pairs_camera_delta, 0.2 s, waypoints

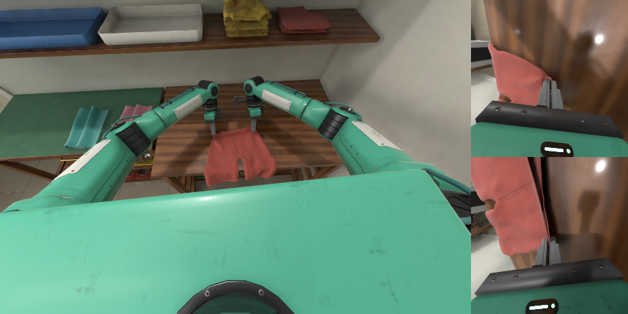R 93 -148 816, 5 77 63, -10 -63 77, 4. L -111 -129 808, 4 77 64, 1 -64 77, 2. Base. Camera 1467, 0 -45 -90

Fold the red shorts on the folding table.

R: position x=+1 y=+1 z=+1 rotation rx=+0.0 ry=+0.3 rz=+0.0 grip=+2 | L: position x=-1 y=+0 z=+0 rotation rx=-0.2 ry=+0.1 rz=+0.3 grip=-2 | base forward=+39 left=+0 turn_left=+0.0
